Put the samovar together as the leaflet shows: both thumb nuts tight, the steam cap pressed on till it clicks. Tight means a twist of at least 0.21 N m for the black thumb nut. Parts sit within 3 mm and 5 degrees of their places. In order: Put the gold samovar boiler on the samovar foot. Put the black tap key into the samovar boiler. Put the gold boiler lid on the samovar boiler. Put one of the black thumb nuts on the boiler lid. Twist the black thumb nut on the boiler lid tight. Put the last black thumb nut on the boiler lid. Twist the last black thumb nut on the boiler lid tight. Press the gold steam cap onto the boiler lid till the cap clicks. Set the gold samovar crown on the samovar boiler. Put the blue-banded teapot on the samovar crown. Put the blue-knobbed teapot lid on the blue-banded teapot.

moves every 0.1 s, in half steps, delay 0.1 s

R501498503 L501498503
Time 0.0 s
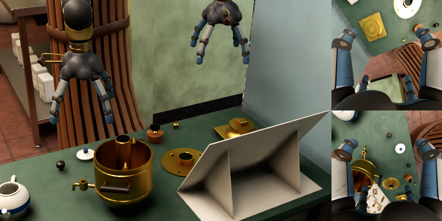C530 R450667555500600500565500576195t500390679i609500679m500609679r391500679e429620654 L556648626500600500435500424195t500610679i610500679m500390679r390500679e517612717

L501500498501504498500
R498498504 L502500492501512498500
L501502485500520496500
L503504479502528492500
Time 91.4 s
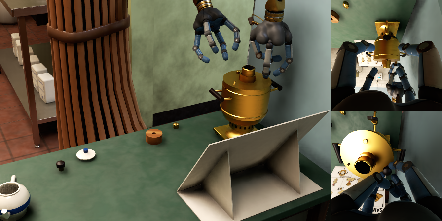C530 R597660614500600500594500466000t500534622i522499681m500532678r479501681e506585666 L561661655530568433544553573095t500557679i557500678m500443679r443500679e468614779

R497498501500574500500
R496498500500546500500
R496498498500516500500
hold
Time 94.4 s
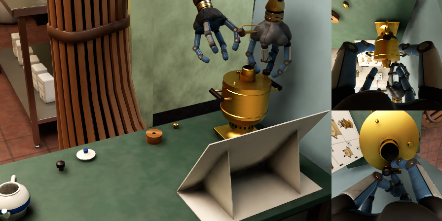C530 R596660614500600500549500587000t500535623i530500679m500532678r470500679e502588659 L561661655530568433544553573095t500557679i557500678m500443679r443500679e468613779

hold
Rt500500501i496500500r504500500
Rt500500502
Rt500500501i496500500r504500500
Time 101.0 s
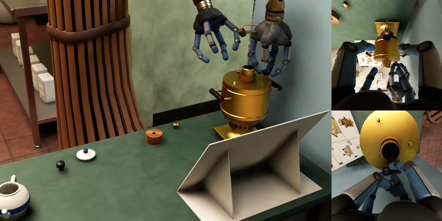C530 R597660615500600500548500587000t500534622i522500680m500532678r477500680e502588659 L561661655530568433544553573095t500557679i557500678m500443679r443500679e468613779

hold
Rt500499498i495500499r505500499
Ri494501498r506500498
R496500500t500500501i492501497r508500497
R496500500501504498500i491501496r509501496
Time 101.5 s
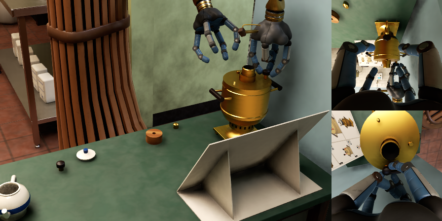C530 R597660615500600500548500587000t500534619i521500681m500532678r478500681e502588659 L561661655530568433544553573095t500557679i557500678m500443679r443500679e468613779

R496500500501534498500
R496500500502564501500
R497500501502578501500e515488514
R497500501500582500500
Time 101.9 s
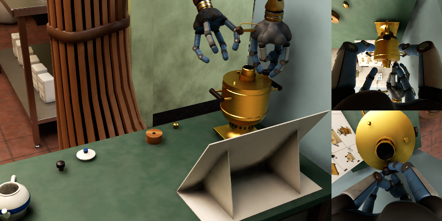C530 R597660614500600500569500573000t500534621i520500681m500532678r478502681e502588660 L561661655530568433544553573095t500557679i557500678m500443679r443500679e468613779

R497500501499580502500t500500498i497500498
R496500500499580502500
R496500500500580500500t500500499
R496500500500580500500t500500501e513486515
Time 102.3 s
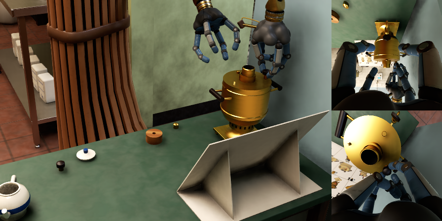C530 R597660614500600500598500519000t500534619i521499681m500532678r478503681e505586664 L561661655530568433544553573095t500557679i557500678m500443679r443500679e468614779

R497498501500580500500t500500502r507498497
R497498501500580500500t500500502r506497497
R497500501500580500500
R497500501500574500500
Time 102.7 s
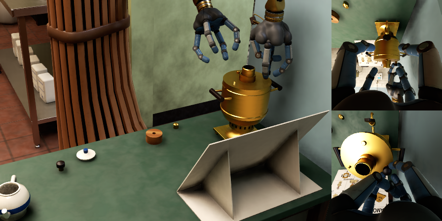C530 R597660614500600501591500459000t500534621i522499681m500532678r479503681e506584667 L561661655530568433544553573095t500557679i557500678m500443679r443500679e468614779

R496498500500546500500
hold
hold
hold
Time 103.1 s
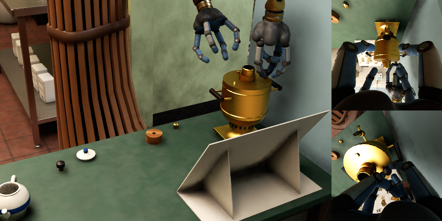C530 R597660614500600501571500429000t500534621i522499681m500532678r479502680e507583669 L561661655530568433544553573095t500557679i557500678m500443679r443500679e468614779

Rt500500499i504500500r496500500
Rt500500499
Rt500500501i504500500r496500500
Ri504500500r496499500
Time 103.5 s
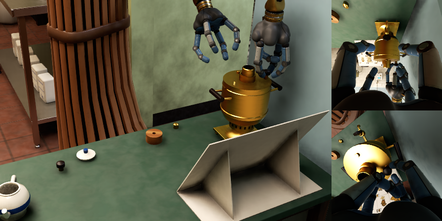C530 R597660614500600501571500430000t500534620i525499681m500532678r476502680e507583669 L561661655530568433544553573095t500557679i557500678m500443679r443500679e468614779

R498498499i504500500r496499500
Rt500500498i504501500r496498500
Rr496499499
Ri502501499r498499499
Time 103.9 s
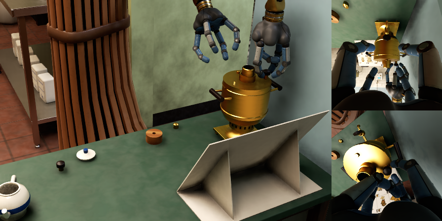C530 R597660614500600501571500430000t500534621i529500681m500532678r472501680e507583669 L561661655530568433544553573095t500557679i557500678m500443679r443500679e468614779

hold
Ri500500498
Rt500500501i499500499
Rt500500502
R496498500500494500500
R497498501500460500500
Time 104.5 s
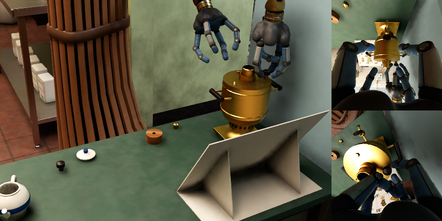C530 R597660614500600501571500430000t500534621i530500679m500532678r470500679e507583669 L561661655530568433544553573095t500557679i557500678m500443679r443500679e468614779

R498498499500424500500e498502486
R496498498500406500500
R497498501500404500500t500500501
R497498501501404498500
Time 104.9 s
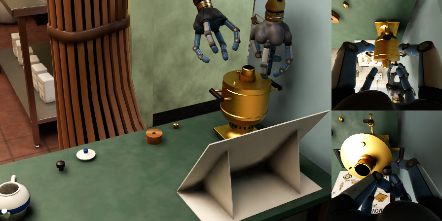C530 R597660614500600500596500471000t500534622i529500679m500532678r470500679e506584667 L561661655530568433544553573095t500557679i557500678m500443679r443500679e468614779

R496498500501404498500t500500499
R496500500500404500500t500500499e495504482
R496498498500404500500
R498498499501404498500
